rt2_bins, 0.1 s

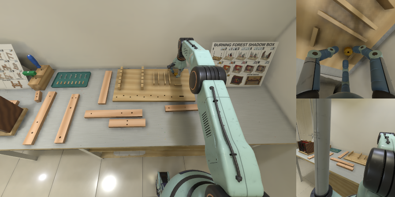R 721 33 56, 10 0 -99, 99 5 10, 42, tips 0 -29 147, 25 15 147, -26 14 146. Base. Camera 40 213 742, 54 3 -84, 5 -100 0

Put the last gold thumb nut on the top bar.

0 127 128 126 128 128 128 180 128 128 128 128 128 128 128 128 128 128 128 128
